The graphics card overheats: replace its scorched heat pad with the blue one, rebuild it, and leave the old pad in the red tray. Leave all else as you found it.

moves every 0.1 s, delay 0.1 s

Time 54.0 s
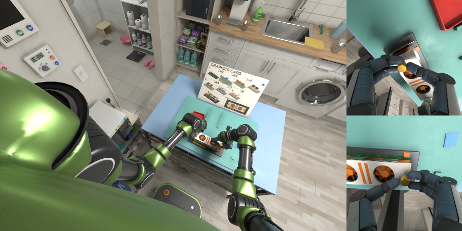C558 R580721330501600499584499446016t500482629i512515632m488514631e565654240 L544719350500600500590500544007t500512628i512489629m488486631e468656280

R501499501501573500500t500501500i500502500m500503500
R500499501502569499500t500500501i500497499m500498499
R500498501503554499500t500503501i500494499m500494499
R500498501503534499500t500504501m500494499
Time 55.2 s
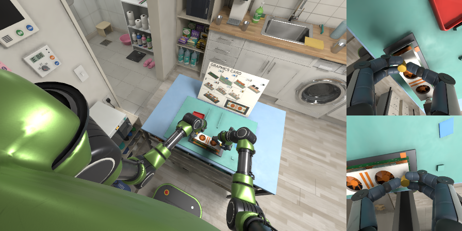C558 R580721330501600500594499465007t500486628i512510630m488511630e566653243 L544719350500600500590500544007t500512628i512489629m488486631e468656280

R499497497499433501500
R499496497499456501500
R499495498499479501500
R499494498
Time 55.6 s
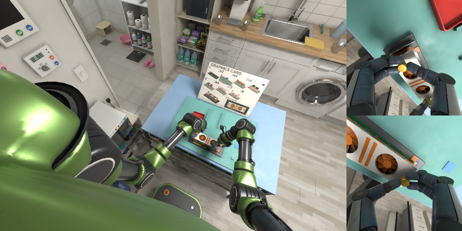C558 R579720329500600500597499524007t500486628i512510630m488511631e568650252 L544719350500600500590500544007t500512629i512489630m488486631e468656279

R499493498
hold
hold
Ri500493495
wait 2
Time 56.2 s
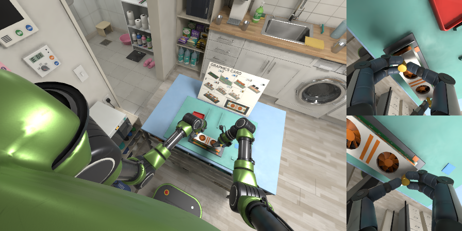C558 R579720329500600500597500526007t500487628i512511631m488511631e568650252 L544719350500600500590500544007t500512629i512489630m488486631e468656279

R500498499500497500500t500505497i500495497m500495497
R500500499500498500500t500501500i500499500m500499500
R500500499500519500500t500499500i500501500m500501500
R500500500501545499500t500497500i500503500m500503500
R500501500500565500500t500496500i500504500m500504500
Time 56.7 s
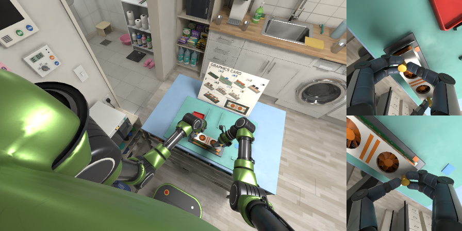C558 R579720329500600500599500516010t500485629i512511631m488512632e568651250 L544719350500600500590500544007t500512629i512489630m488486631e468656279

R500500500500573500500i500504500
R500500500501576500500
R500499501501576500500t500501500i500503499m500502499
R500499501502573500500t500501500
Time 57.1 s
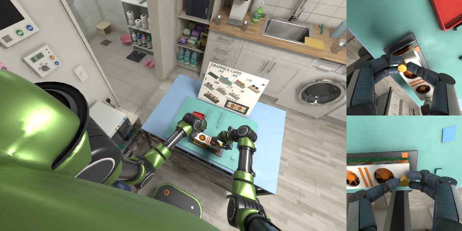C558 R580721330501600498577498437017t500482629i512515631m488516632e563655237 L544719350500600500590500544007t500512629i512489630m488486631e468656280

R500499501502569500500t500501501i500497500m500497499
R500499501502554499500t500504501i500495500m500494500
R500499501502534499500m500495500
R499499500502502499500t500505500i500494500m500498500
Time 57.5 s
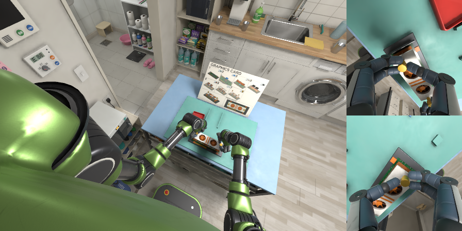C558 R580721330500600499513499401012t500484630i512513631m488514631e560656230 L544719350500600500590500544007t500512629i512489630m488486631e469656280

R499499499501472500500i500499500m500500499
R498500499500449500500t500503497i500498498m500495497
R498500499500435500500t500507495i500496496m500493496
R498499498501428500500t500508494i500494496m500492496
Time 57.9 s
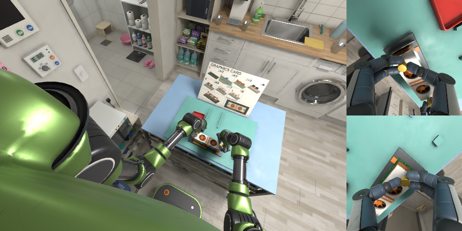C558 R580721330501600499544499410009t500486630i512511631m488513631e562656234 L544719350500600500590500544007t500512629i512489630m488486631e469656280

R498498498501425501500t500509495
R498498497500425501500t500509494i500494497m500492496
R499498497499425501500
R499498497499434501500t500509495
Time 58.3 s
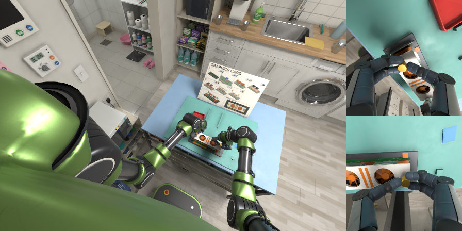C558 R579721329501600500597499476007t500487628i512510629m488512630e567652246 L544719350500600500590500544007t500512629i512489630m488486631e468656280

R499497498499457501500
R499496498499479501500
R500495498t500507496i500495498
R500495498t500505498i500497499m500494498
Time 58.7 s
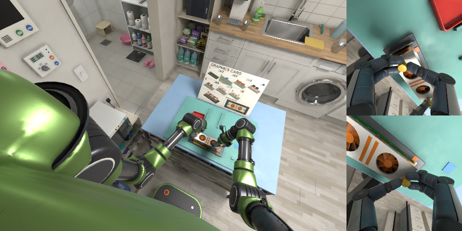C558 R579720329500600500597500525007t500488628i512510629m488513631e568650252 L544719350500600500590500544007t500512629i512489630m488486631e468656279

R500496499m500494497
hold
hold
hold
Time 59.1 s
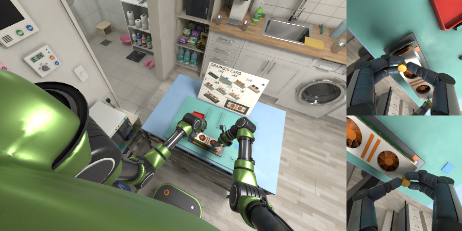C558 R579719329500600500597500526007t500487629i512510630m488513631e568650253 L544719350500600500590500544007t500512629i512489630m488486631e468656280

hold
hold
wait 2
R499500499
Li500503498
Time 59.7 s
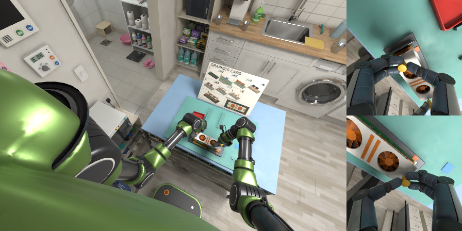C558 R579719329500600500597500525007t500487629i512510630m488513631e568650253 L544719350500600500590500544007t500512629i512489630m488486631e468656280

hold
hold
R501493497500503500500 L497494500500502500500t500495498i500502499m500507496
R503489493500506500500t500504498i500497499 L493490502500505500500t500496498
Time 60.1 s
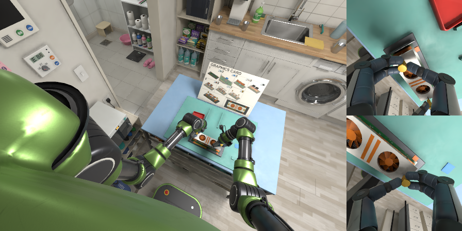C558 R579719329500600500597500525007t500487629i512510630m488513631e568650252 L544719350500600500590500543007t500512629i512490629m488486631e468656280

R507489487500512500500i500498499m500495497 L486490506500511500500i500501500
R510494480500517500500t500503499 L479494509500516500500t500497499
R515498474500524500500m500496498 L472497513500522500500m500506497
R518499469500529500500 L467499515500527500500
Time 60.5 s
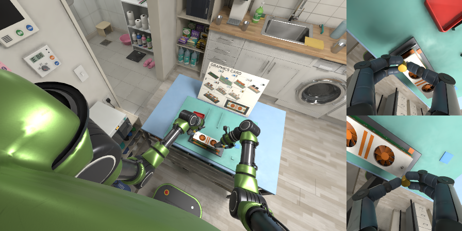C558 R583716323500600500600500507008t500487629i512511630m488513631e567653245 L538717353500600500596500528008t500513630i512489630m488486631e467656280

R520499467500532500500i500499499 L464499517500530500500i500500499
R519499467500532500500 L464499517500530500500t500496498
R518500470500529500500t500503498 L468499516500527500500
R515500474500524500500 L473499514500523500500i500501500
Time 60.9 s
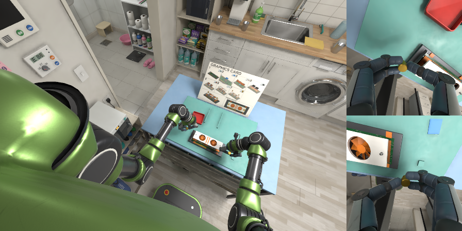C558 R589716313499600500595500470008t500487629i512511630m488513631e564656232 L526716360500600500600500493008t500513630i512489629m488486631e467656284

R512500480500518499500 L478499510499517500500t500497498m500505497
R508499485500513499500 L484499507500512500500
R505499491500508499500 L490499504500507500500
hold
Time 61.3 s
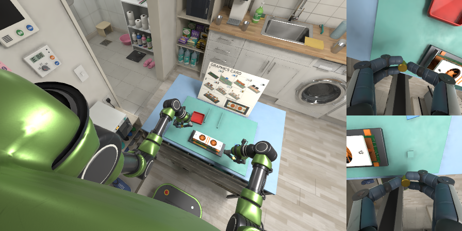C558 R593716307500600500588500453008t500487629i512511630m488513631e562657226 L520716363500600500597500476008t500513629i512489630m488486631e467655288

hold
L500499499
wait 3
R499500499 L499500499
R499505499e500505500 L499505499e501505502
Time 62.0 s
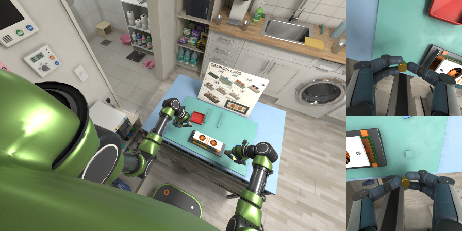C558 R593716307500600500588500452008t500487629i512511630m488513631e561657226 L520716363500600500597500476008t500513629i512489630m488486631e467655288

R499513499e500514500 L499513499e501513502
R499521499e500522501 L500521499e501521502
R500524499e500526501 L500524499e501525502
R500522500e501524501 L500522499e501524502
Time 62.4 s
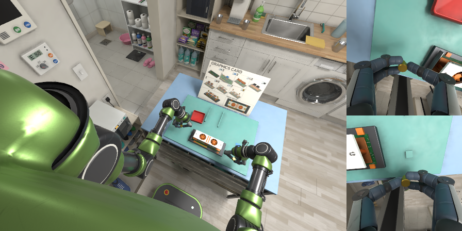C558 R593717307500600500588500452008t500487629i512511630m488513631e561657225 L520717363500600500597500476008t500513629i512489630m488486631e467655288

R500514500e501516501 L500514499e501516501
hold
hold
hold
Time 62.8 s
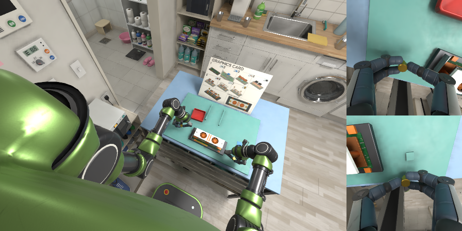C558 R593716307500600500588500452008t500487629i512511630m488513631e561657225 L520716363500600500597500476008t500513629i512489630m488486631e467655288

R499512499 L499511499
R500522500 L499521500
R500527500 L499525501
R500523500t500502499i500499500m500497499 L500522501i500501500m500504499
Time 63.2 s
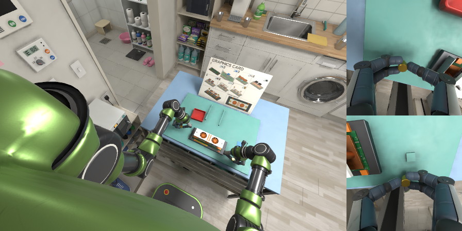C558 R593722307500600499588500452008t500487629i512511630m488513631e562657226 L520722363500600500597500476008t500513629i512489630m488486631e468655289

R500515499t500501500m500499500 L500514500t500499500i500501500m500501500
R499507499501499500500t500499500i500501500m500501500 L499506499500499500500t500501500i500499500m500499500
Rt500498500i500502500m500502500 L499501498500500500500t500502500i500498500m500498499
R499499498500500500500t500497500i500504500m500504500 L499498499t500504500i500496500m500497499
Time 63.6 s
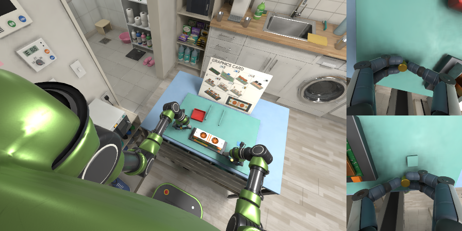C558 R593726307500600500588500453010t500485629i512511630m488514631e562657227 L520726363500600500597500476011t500514630i512488630m488485631e468655289

R500489499500501500500t500495500i500505500m500505500 L500487499500501500500t500505500i500495500m500496500
R500477501501501501500i500506500 L501475499500501498500i500495500m500496500
R497464505504500506500t500489500i500512500m500510499 L506463496498505493500t500511500i500488500m500489500
R493457510506500512500t500497500i500505500m500503499 L512458492497508487500t500504500i500495501m500497500
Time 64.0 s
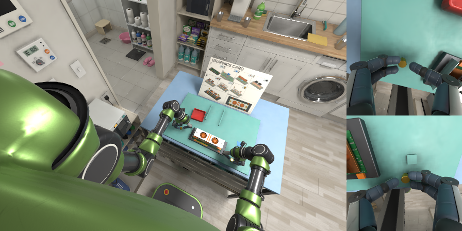C558 R592720308498600501588502452022t500480629i512518630m488519631e562657226 L520719363503600499597497474022t500520630i512482630m488480631e467655289

R487457520509500518500t500490500i500511501m500510500 L521459487494512482500t500510500i500489501m500491500
R482463531511500521500t500497500i500504500m500504500 L531466482493513479500t500503499i500496500m500498500
R476477540511500521500t500489503i500512503m500511503 L542478478492513479500t500511502i500489502m500490502
R473490544509500518500t500497500i500504500m500503500 L548490475492512481500t500503500i500497500m500497500
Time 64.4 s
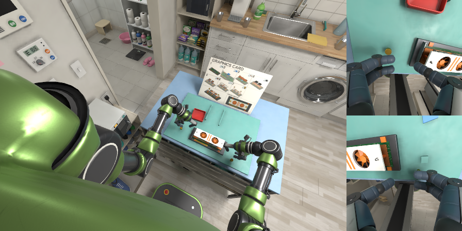C558 R587707318477596513585527454038t500472630i512527631m488527631e566656231 L530707358524597490589474462038t500528630i512473631m488473631e468655290

R475498540507500514500t500492504i500508504m500508504 L545498475493509485500t500509504i500491504m500491504
R479500532506500510500t500495503 L536500479495507489500
R487499519504500506500 L521500487497504493500t500505503
L510499493m500498501
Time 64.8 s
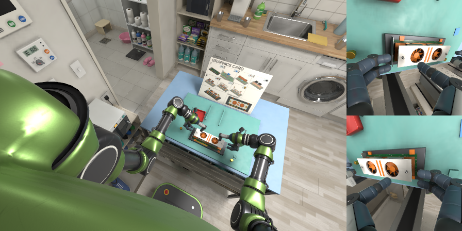C558 R579706329464591520580541456053t500464634i512534635m488534635e568654237 L544706349536591481580459456054t500536634i512465635m488465635e470654291

Ri500501501
R499500499
hold
hold
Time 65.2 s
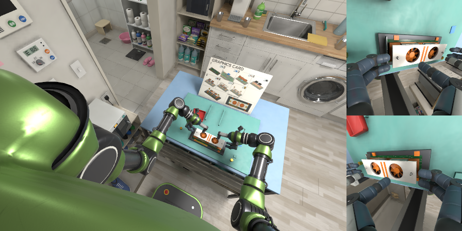C558 R579706330463591520580542457054t500464634i512535635m488535635e569654238 L545706349537591480579458456055t500537634i512465635m488465635e470654292

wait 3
L499500500
hold
hold
L500499499
L500499499
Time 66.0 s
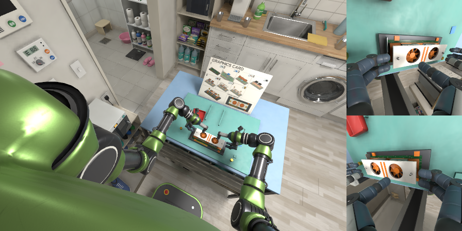C558 R579706330463591520580542457054t500464634i512535635m488535635e569654238 L544706349537591480579458456055t500537634i512465635m488465635e470654292

hold
R499505499500501500500 L500505498
R498515499 L501515498
R495522500 L505521496500501500500
R490521504 L510520493
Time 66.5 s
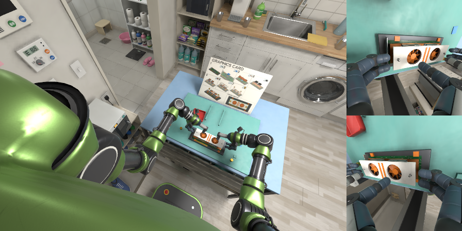C558 R578710330463591521579542456054t500464634i512535635m488535635e569654238 L545710349537591480579458456055t500537634i512465635m488465635e471654292

R487515506500501500500 L513515492
R487509506 L512509492
R488504504 L510504493
R489501503 L509502494
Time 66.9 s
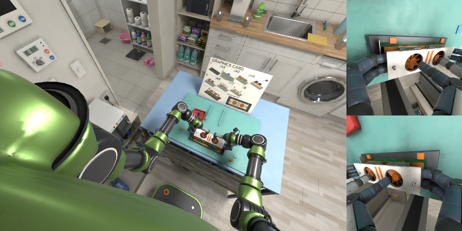C558 R574715333463591521579542455055t500464634i512535635m488535635e568654239 L549715347537591479579458455055t500537634i512465635m488464635e472654292

R491499503 L507500495
R495498502 L505498497
R497496501 L503496498
R498493500 L502493498i500503500m500504500
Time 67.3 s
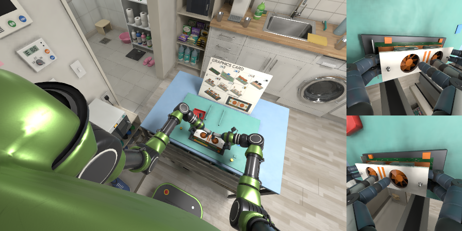C558 R573714334464591521579542455058t500464634i512539636m488538635e568654239 L551714346536591480579458455059t500537634i512461635m488461635e473654292

R498492500i500495499m500496500 L501493498i500505500m500505500
Ri500494499m500495500 L501494498m500506500
Ri500493499m500494500 Li500507500m500507500
Lm500508499
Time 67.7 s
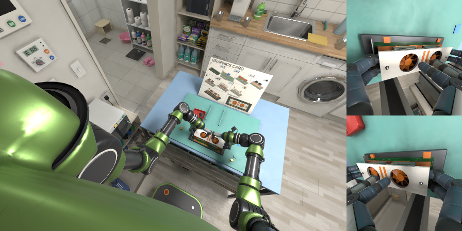C558 R572713333463591521579542455059t500464634i512539636m488539636e567654238 L551713345537591480579458455059t500537634i512461636m488461636e472654292

Ri500492498m500492499 Li500508499m500508499
Ri500491498 Li500508499m500509499
R498497500m500491498 L501496499i500509498
R498489500i500490498 L501489499m500509498
